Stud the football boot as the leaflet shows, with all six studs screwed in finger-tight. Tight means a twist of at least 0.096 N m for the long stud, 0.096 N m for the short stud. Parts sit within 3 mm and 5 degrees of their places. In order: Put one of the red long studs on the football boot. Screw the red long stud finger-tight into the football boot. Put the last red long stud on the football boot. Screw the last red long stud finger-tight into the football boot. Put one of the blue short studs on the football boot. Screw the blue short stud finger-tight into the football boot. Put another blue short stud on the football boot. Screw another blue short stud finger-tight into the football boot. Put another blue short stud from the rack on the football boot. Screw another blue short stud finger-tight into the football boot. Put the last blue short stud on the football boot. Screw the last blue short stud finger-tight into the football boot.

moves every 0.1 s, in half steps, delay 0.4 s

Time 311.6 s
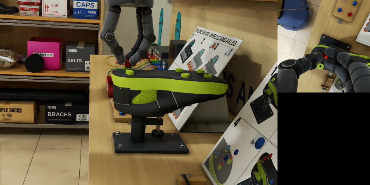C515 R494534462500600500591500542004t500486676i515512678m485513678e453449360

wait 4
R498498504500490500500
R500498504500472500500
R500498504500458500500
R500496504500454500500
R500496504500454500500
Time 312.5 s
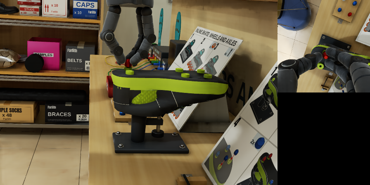C515 R494534462500600500590500543006t500485677i515514678m485513678e453449359

R500498504498452499500
R498498504498452499500
R499498502500454500500
R499498502500454500500
R499498502500464500500
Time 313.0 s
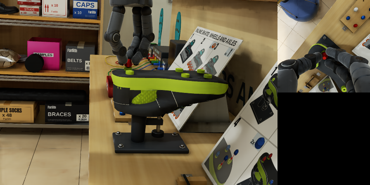C515 R495534462499600500568500574006t500485677i515514678m485513678e453449360

R498498504500482500500
R499498502t500502499
hold
hold
hold
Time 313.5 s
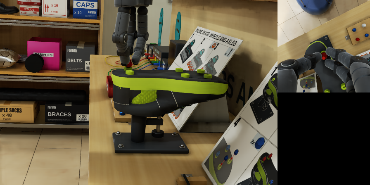C515 R495534462499600500536501593007t500484677i515514678m485513678e453448361

hold
Rt500502499
Rt500503499
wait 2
Rt500501500i500495500m500495500
Rt500499500
Rt500500499i500495500m500495500
Rt500502499i500500499m500499499
Rt500506498i500499498m500498498
Rt500507498i500498498m500497498
hold
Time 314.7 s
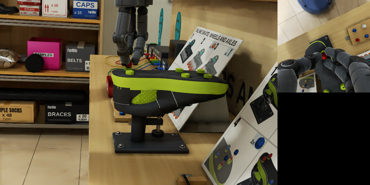C515 R495534462499600500535501594004t500484677i515511678m485510678e453448361

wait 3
R497498501
hold
hold
Rt500503499i500501501m500499500
Rt500502499i500502501m500501500
Ri500501501m500499500
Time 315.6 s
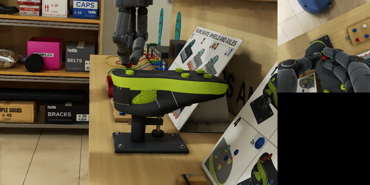C515 R495534462499600500535501594000t500486676i515507676m485508677e453448361

Rt500503499
Rt500504499i500499500
Rt500502499i500501500m500500499
Ri500501500
Rt500503499i500500499m500499500
R497496501i500499500m500499500
Rt500502499i500500501
Ri500500501
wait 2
R496498503500516500500t500502500
R496498503500542500500
R496498503500562500500
R498498504501570498500t500502499
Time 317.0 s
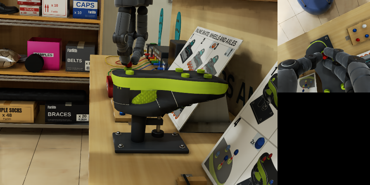C515 R495533462499600500535500594000t500486676i515509678m485509677e453448361

R498498504500570500500t500503498i500499499
R496498503500570500500m500498499
R499498502500556500500t500504499i500498499m500498499
Rt500504499m500497499
R499496502500506500500
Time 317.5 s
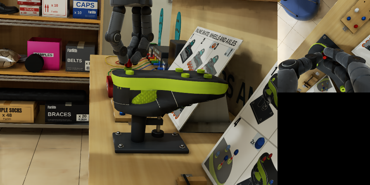C515 R495533462500600500573500568000t500486676i515509678m485509677e455450360

hold
hold
R497498501500500500500
Rt500501500i500502501m500503501
Rt500498501i500505501m500506502
Rt500497501i500506501m500507502
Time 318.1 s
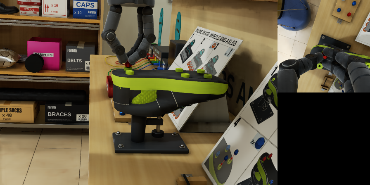C515 R495533462499600500591500542000t500488676i515507677m485506676e456451359

hold
Rt500498500
Rt500499500
hold
hold
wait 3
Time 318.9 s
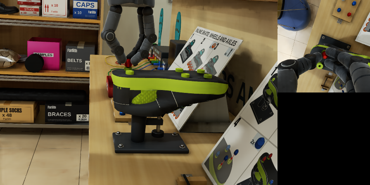C515 R495533462499600500591500542006t500485677i515513678m485513678e456451359

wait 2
R498498504500490500500
R498498504500470500500
R498498504500456500500
R499496502500452500500
R497498501500452500500
R497498501498454499500
R496498503498454499500
R498496504500452500500
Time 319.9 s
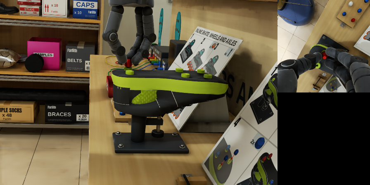C515 R495533462499600500579500561006t500485677i515513678m485513678e456451360

R498498504500452500500
R499498502500452500500
R497498501500452500500
R497498501500454500500t500501500
R496498503500464500500
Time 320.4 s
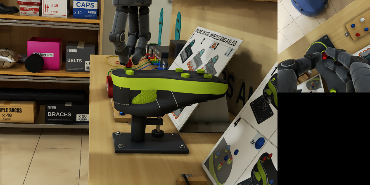C515 R495533462499600500545501589006t500485677i515513678m485513678e456451360

R498498504500482500500
hold
hold
hold
hold
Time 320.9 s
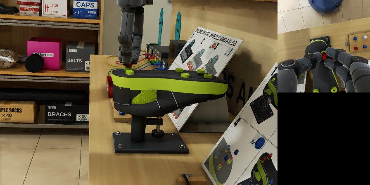C515 R495533462499600500509500600006t500485677i515513678m485513678e455450360

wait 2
Ri500495500m500495500
hold
Ri500495500m500495500
Rt500502499i500500499m500499499
Rt500505498i500499499m500498498
Rt500507498i500498499m500497498
hold
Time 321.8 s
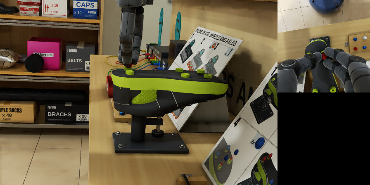C515 R495533462499600500509500600003t500484677i515510678m485510678e455450360

Rt500506498i500498499m500497499
R496498503
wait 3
R497496501
hold
hold
Rt500503499i500502501m500497499
Rt500502499m500498499
hold
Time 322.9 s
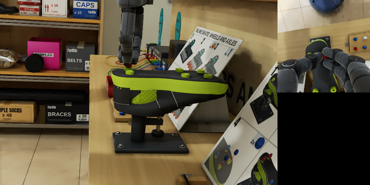C515 R495533462499600500509500600000t500487676i515506676m485509678e455450360

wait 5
R496498503500514500500
R496498503500538500500
R497498501500556500500
R499498502500564500500
R497498501498564499500t500503499i500499500m500496499
R497498501498564499500t500504499
R496498503500564500500m500497499
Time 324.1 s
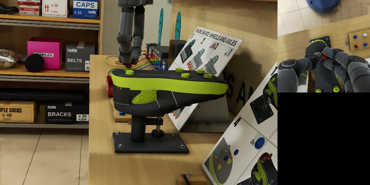C515 R495533462499600500521500598000t500486676i515508677m485510678e456451360

R499498502500564500500t500504498i500498499m500497499
R499498502500562500500
R498498504501548498500t500504498
R499498502501524498500
hold
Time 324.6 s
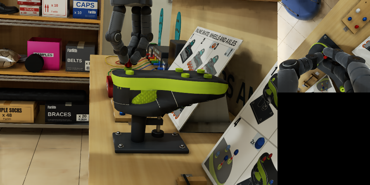C515 R495533462499600500572501570000t500488676i515507677m485507677e456451360

hold
R497498501500500500500
Rt500502499i500501500m500501500
Rt500499501i500505501m500505501
Rt500496502i500507502m500508502
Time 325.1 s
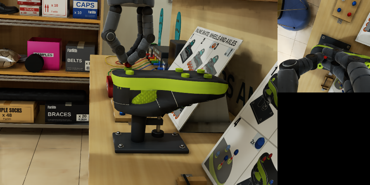C515 R495533462499600500591500542000t500489675i515506676m485505677e456451359

Ri500507502
Rt500496501i500507502m500505501
Rt500498500i500503501
Ri500501500
hold
Rt500501500
hold
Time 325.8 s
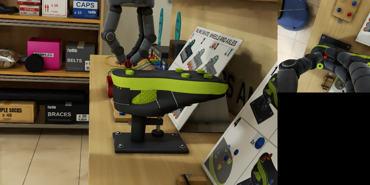C515 R495533462499600500591500542005t500485677i515513678m485513678e456451359

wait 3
R498498504500486500500
R498498504500462500500
R498498504500446500500
R498496504500440500500
R499496502500438500500
R497498501498438499500
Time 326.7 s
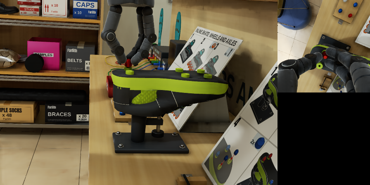C515 R495533462499600500587500548006t500485677i515514678m485514678e456451359

R496498503498438499500
R498498504500438500500
R499498502500438500500
R499498502500452500500
hold
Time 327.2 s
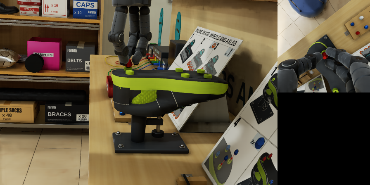C515 R495533462499600500549501587006t500485677i515514678m485514678e456451360

R496498503500494500500
R496498503
Rt500500499
hold
hold
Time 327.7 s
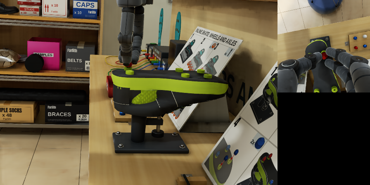C515 R495533462499600500512500599007t500485677i515514678m485514678e455450360

Rt500501500
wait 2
Rt500499500i500495500m500494500
hold
Ri500495500m500494500
Rt500501499i500500499m500499499
Rt500505499i500499499m500497498
Rt500504499m500498498
Rm500498499
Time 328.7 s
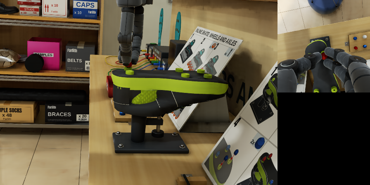C515 R495533462499600500512500599004t500484677i515510678m485510679e455450360

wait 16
R498498504500514500500
R499498502500538500500
R499498502500556500500
R497498501500562500500t500503499
R497498501500562500500i500499500m500497499
R497498501500560500500t500503499
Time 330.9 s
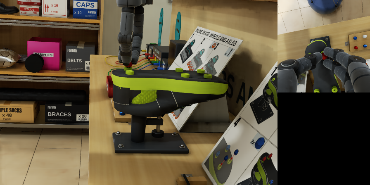C515 R495533462499600500515500599001t500485676i515509677m485509678e456451360

R498498504498562499500t500504499i500498500
R498498504498562499500t500504498i500498499
R499498502501562498500m500497499
R498498499501548498500t500505498i500498499m500497499
hold
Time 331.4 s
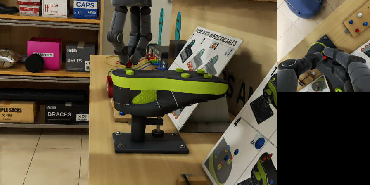C515 R495533462499600500564500577000t500486676i515508677m485509678e456451360

R499496502500506500500
hold
hold
R497498501t500503499i500499500
Rt500501500i500503501m500504501
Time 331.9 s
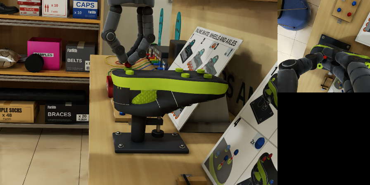C515 R495533462500600500591500542000t500488675i515507677m485505677e456451360

Rt500498501i500506501m500507501
Rt500497501i500507501m500508501
Rt500497501i500507502m500506501
hold
Ri500501500
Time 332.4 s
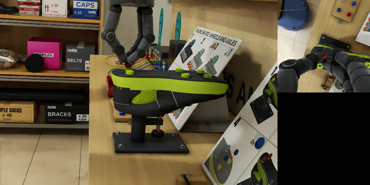C515 R495533462500600500591500541000t500488676i515507677m485506677e456451359

hold
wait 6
R498498504500490500500
R498498504500472500500
R496498503500458500500
R496496503500452500500
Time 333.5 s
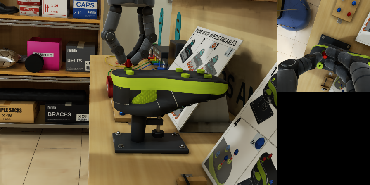C515 R495533462500600500591500542006t500485677i515513678m485513678e456451359

R497496501500452500500
R497498501498452499500
R497498501498452499500
R496498503500452500500
R498498504500454500500
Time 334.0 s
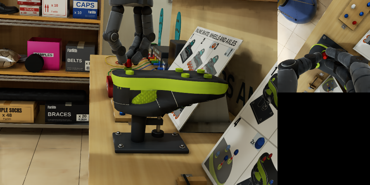C515 R495533462499600500574500568006t500485677i515513678m485513678e456451359

R499498502500454500500
R497498501500452500500
R497498501500452500500
R496498503500464500500
R496498503500482500500
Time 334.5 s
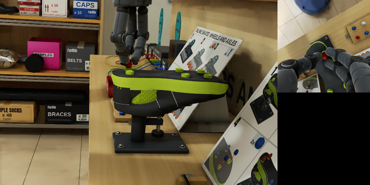C515 R495533462500600500538500592006t500485677i515513678m485513678e455451360

hold
hold
hold
hold
hold
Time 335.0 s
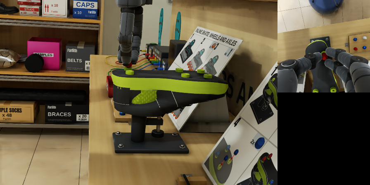C515 R494533462499600500508500600006t500485677i515513678m485513678e455450360

hold
Rt500505500i500496500m500495500
hold
Rt500501500i500496500m500499500
R498498504i500496500
R498498504t500505498i500499500m500496499
Rt500508497i500498499m500494498
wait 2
Rt500508497
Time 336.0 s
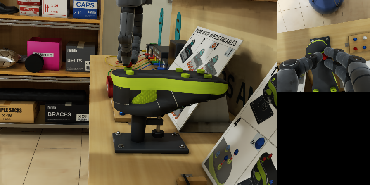C515 R494533462499600500509500600002t500485677i515509678m485512678e455450360

hold
R497498501
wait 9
R499496502t500503499m500497499e488490501
Rt500499500m500499500e481484502
Rt500498500i500502500m500502500
Rt500497500i500503500m500503500
Rt500496500i500505500m500505500
Rt500494500i500508501m500506500
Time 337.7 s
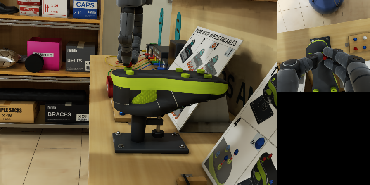C515 R495533462499600500509500600000t500488677i515507677m485512679e454450360

R497498501t500496500i500507501
Ri500506501
hold
hold
R499498502e495496502
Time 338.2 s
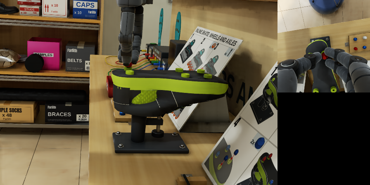C515 R495533462499600500509500600009t500483677i515512677m485516679e453448360

R500498500e487490503
R500498500498494499500
R500498500500482500500e507508495
R501498503500464500500
R502500501500446500500
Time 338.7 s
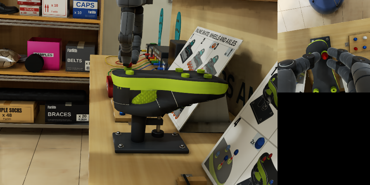C515 R495533462499600500509500600015t500481677i515518678m485518679e452448360

R499500502500430500500
R498500504500414500500e489494499
R498500504500404500500
R498500504500402500500e488490501
R501500503500402500500
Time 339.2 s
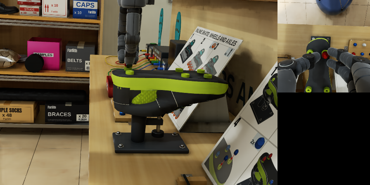C515 R496533461499600499484500599015t500481677i515518678m485518679e452447361

R500500504502402501500e488490501
R498500504502402501500
R496498503500400500500
R498498504501402498500e485488504
R497498505500402500500
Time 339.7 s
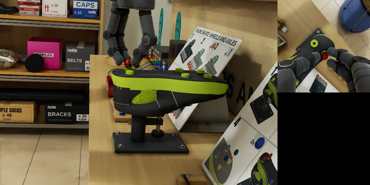C515 R496534461499600499415500553015t500480677i515518678m485518679e449445362

R496496504500402500500
R496496503500402500500e483490503
R496498503502400501500
R496498503502400501500e480488504
R496498503500402500500
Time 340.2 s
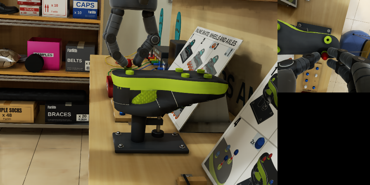C515 R496534462499600499406499466015t500480677i515518678m485518679e445441364

R496496503501402498500
R496498503500402500500e480488504
R496498500500402500500
R495496502500400500500e478486505
R496496500502410501500e499502493
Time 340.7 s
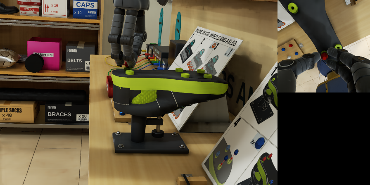C515 R496534462499600499468499405015t500480677i515518678m485518679e440437366

R496498500502422501500e527520482
R498500499500440500500
R497498501500456500500
R496496504500474500500
hold
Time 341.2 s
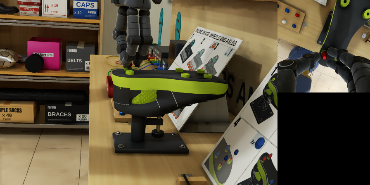C515 R495534463500600499553500415015t500480677i515518678m485518679e436434367

R497498501500498500500
hold
R497498501
hold
R498500504
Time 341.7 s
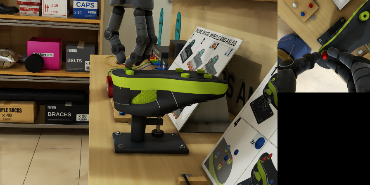C515 R495534463500600500579500439015t500480677i515518678m485518679e438436366

R498502504
R496502503
hold
hold
hold
hold
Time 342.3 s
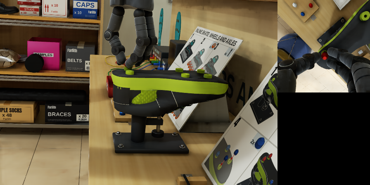C515 R495535463500600500580500439015t500480677i515518678m485518679e438436366

Rt500506500i500495500m500494500
hold
Rt500506499i500495500m500494499
Rt500501499i500498500m500493499
R497498501500504500500i500500499
R497498501500514500500t500503499i500498499m500499500
R496498503498528499500t500507498i500496499m500499499
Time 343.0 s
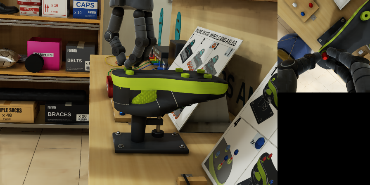C515 R495535463500600500579500439008t500484677i515515678m485515679e438436366

R498498504498546499500t500510497i500493498m500497498
R500498504500564500500t500510496i500492497m500495497
R501498503500582500500t500508497m500495498
R502498501500594500500t500509496e520516492
R502498501498600499500m500498499
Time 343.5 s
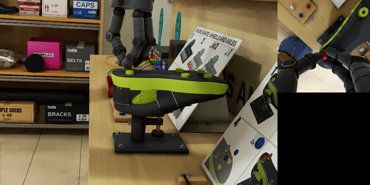C515 R495535463500600500573500431005t500485677i515514678m485511678e439437365

R500498500498602499500
R500498500498600499500e518516491
R500498500498600499500
R498498499498600499500e515514492
R499498497498600499500
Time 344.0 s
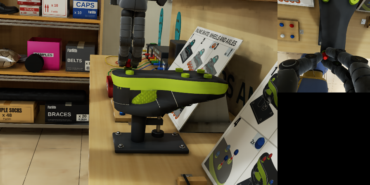C515 R495535463499600500506500400002t500486677i515513678m485508677e444440364

R496498498498600499500e515516492
R496500498498600499500
R496500498500598500500m500500501e515514492
R496500498500596500500e505506494
R495500497500594500500i500494498m500498499e487490500
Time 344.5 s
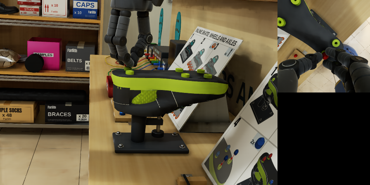C515 R496535463499600500425499434002t500486677i515513678m485508676e448444363

R494500499498596499500
R492500498498600499500e504506496
R495500497500600500500
R492500498500600500500e505508494
R494500499499596502500e487490500
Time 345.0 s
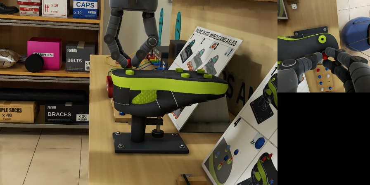C515 R496535462500600500402500518002t500486677i515512677m485508677e449445362

R493500501499592502500
R493500501500594500500e505506494
R493500501500598500500
R492498503498590499500e491494500
R494500504500578500500e461470512
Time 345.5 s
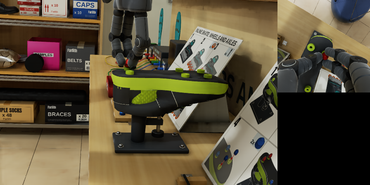C515 R496535461500600500453500588001t500486677i515512677m485508676e449445361

R494498504500560500500e462470510
R494498504500542500500
R496500503500524500500
hold
hold
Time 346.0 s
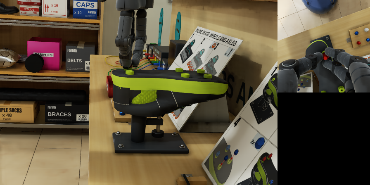C515 R495535461500600499533501594001t500486676i515511677m485508676e446442362

Rm500497499
Rt500506498i500497499m500499500
Rt500500499i500502500m500504501
Rt500495500i500506500m500508501
Rt500494501i500507501m500509502
Rt500494501i500507501m500510502
Rt500497500m500508502
R496498503500490500500i500501501m500503501
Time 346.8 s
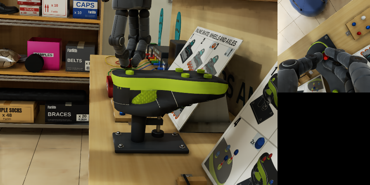C515 R495535461500600500552501586001t500487676i515512677m485509676e444441362

R497496501500478500500m500499500
R499498502500460500500i500499500e490494502
R499498502500442500500
R499498502500424500500
R502498501500410500500e485488504
